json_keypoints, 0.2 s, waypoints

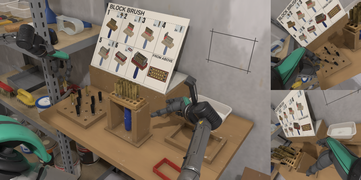R 614 -165 147, -19 86 -47, 98 13 -17, 96, tips 15 -12 123, 21 106 124, 4 106 125, -13 107 122, -28 104 102. L 507 219 182, 1 0 -100, -100 1 -1, 4, tips 15 -37 124, 24 -53 125, 6 -59 125, -10 -43 56, -22 -41 51. Base. Camera -27 -575 692, 66 54 -53, 63 -78 -1
{"right": {"points": [637.5, -268.9, 202.9, 557.7, -172.8, 156.5, 671.1, -158.2, 136.6], "thumb": [15.0, -12.0, 123.1], "index": [21.1, 105.7, 124.2], "middle": [4.0, 106.2, 125.3], "ring": [-12.5, 106.7, 121.6], "little": [-28.1, 104.4, 102.2]}, "left": {"points": [506.2, 219.5, 302.2, 495.0, 219.5, 182.1, 518.7, 219.4, 182.2], "thumb": [15.2, -37.3, 124.0], "index": [24.0, -53.0, 125.2], "middle": [5.8, -59.2, 125.0], "ring": [-10.0, -43.1, 55.8], "little": [-21.6, -41.5, 50.8]}, "base": [0.0, 0.0, 0.000]}

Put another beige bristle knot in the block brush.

{"right": {"points": [637.9, -268.9, 202.7, 558.0, -172.8, 156.3, 671.4, -158.3, 136.4], "thumb": [14.9, -11.9, 123.1], "index": [21.1, 105.6, 124.3], "middle": [3.9, 106.2, 125.3], "ring": [-12.6, 106.7, 121.6], "little": [-28.2, 104.3, 102.2]}, "left": {"points": [506.1, 187.9, 331.8, 498.1, 190.9, 211.7, 517.9, 188.4, 212.0], "thumb": [16.0, -47.6, 120.1], "index": [22.1, -48.6, 123.5], "middle": [5.6, -52.4, 122.1], "ring": [-10.1, -43.4, 55.6], "little": [-21.2, -41.5, 50.9]}, "base": [-0.1, 0.0, 0.000]}
